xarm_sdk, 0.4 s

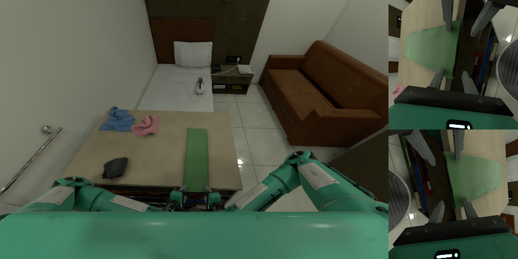R 300 -60 807, 67 22 -71, 73 -4 68, 46. L 305 48 808, 65 -27 -71, -73 3 -68, 46. Base. Head 0 50. Camera 130 0 1506, 64 0 -77, 0 -100 0
right.set_servo_cartesian([300.5, -60.2, 807.5, 136.1, -10.5, 97.2])
right.set_gripper_position(356)
left.set_servo_cartesian([304.7, 47.6, 807.9, -135.9, -10.4, -102.2])
left.set_gripper_position(355)
base.move(0.0, 0.0, 0.0)
head.move(0.0, 50.0)

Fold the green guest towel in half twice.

right.set_servo_cartesian([304.0, -60.6, 807.8, 136.1, -10.5, 97.2])
left.set_servo_cartesian([308.2, 47.5, 807.4, -136.0, -10.4, -102.2])
base.move(0.1, 0.1, 0.0)
